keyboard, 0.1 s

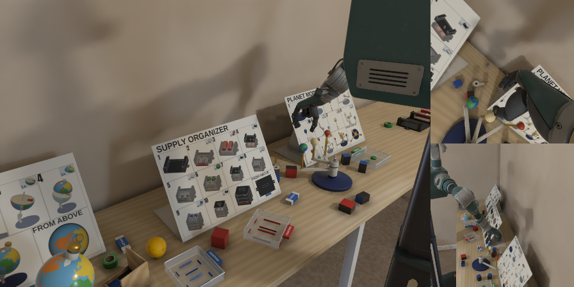R 329 506 1173, 0 100 0, -70 0 72, 46, tips 15 16 124, 24 77 125, 7 77 125, -10 40 66, -22 39 60. Base. Camera 709, -1 44 90, 100 2 0

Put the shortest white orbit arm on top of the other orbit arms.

> a11 r1 w3 q3
